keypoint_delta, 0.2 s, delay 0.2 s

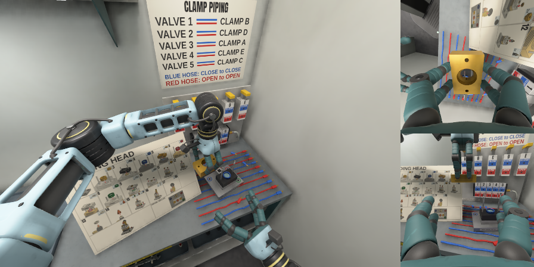R 112 459 204, -51 -7 86, 86 0 51, 112, tips 19 -66 131, 19 66 131, -19 66 131, -19 -66 131. L 21 400 332, 0 100 0, -52 0 85, 47, tips 19 31 130, 19 -32 131, -19 -32 131, -19 31 130. Base. Camera 1470, 0 62 78, 100 0 0

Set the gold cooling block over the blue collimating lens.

R501500499499500500499499501t500500500i500500500m500500500r500500500 L500499499508499488493499513t500474491i500544480m500543480r500459482 B542427500
